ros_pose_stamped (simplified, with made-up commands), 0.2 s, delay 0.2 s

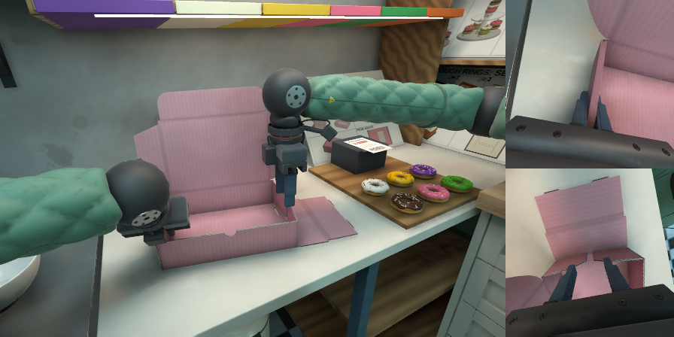R 636 -141 73, 0 0 -100, -94 33 0, 48. L 725 96 26, 60 -22 -77, -35 -94 0, 9. Base. Camera 246 170 354, 78 -47 -40, -53 -85 -4
right_pose: {position: {x: 0.6361, y: -0.1411, z: 0.0726}, orientation: {x: -0.578, y: 0.816, z: 0.000, w: 0.003}}
right_gripper: {position: 0.0476}
left_pose: {position: {x: 0.7245, y: 0.0962, z: 0.0256}, orientation: {x: 0.926, y: -0.168, z: 0.333, w: 0.061}}
left_gripper: {position: 0.0091}
base: {forward: 0.0000, left: 0.0000, turn_left: 0.000}

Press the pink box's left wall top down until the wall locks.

right_pose: {position: {x: 0.6347, y: -0.1405, z: 0.0620}, orientation: {x: -0.578, y: 0.816, z: 0.001, w: 0.002}}
right_gripper: {position: 0.0509}
left_pose: {position: {x: 0.7251, y: 0.0962, z: 0.0120}, orientation: {x: 0.925, y: -0.167, z: 0.335, w: 0.061}}
left_gripper: {position: 0.0076}
